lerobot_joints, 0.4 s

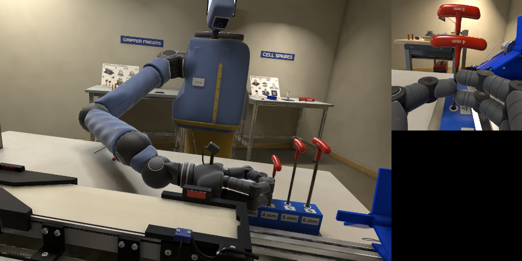R joints 63 18 -69 74 -28 37 144, 877 272 846, -9 100 0, 100 9 0, 0, tips 0 -12 159, 15 8 160, -15 8 160. Torso joints 499. Base. Camera 1396 182 1087, -95 -17 -25, -20 98 8
{"j1.pos": 63.4, "j2.pos": 18.1, "j3.pos": -68.8, "j4.pos": 74.5, "j5.pos": -28.1, "j6.pos": 36.6, "j7.pos": 144.3, "grip.pos": 0, "thumb_x.pos": 0.0, "thumb_y.pos": -11.7, "thumb_z.pos": 158.7, "index_x.pos": 15.2, "index_y.pos": 7.9, "index_z.pos": 160.3, "middle_x.pos": -15.2, "middle_y.pos": 7.7, "middle_z.pos": 160.1, "t1.pos": 498.8, "forward.pos": 0.0, "left.pos": 0.0, "turn_left.pos": 0.0}

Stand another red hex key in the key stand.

{"j1.pos": 63.4, "j2.pos": 18.1, "j3.pos": -68.8, "j4.pos": 74.4, "j5.pos": -28.1, "j6.pos": 36.7, "j7.pos": 144.2, "grip.pos": 11, "thumb_x.pos": 0.0, "thumb_y.pos": -19.6, "thumb_z.pos": 158.7, "index_x.pos": 15.2, "index_y.pos": 21.2, "index_z.pos": 160.2, "middle_x.pos": -15.2, "middle_y.pos": 18.8, "middle_z.pos": 160.0, "t1.pos": 498.9, "forward.pos": -0.1, "left.pos": 0.2, "turn_left.pos": 0.0}
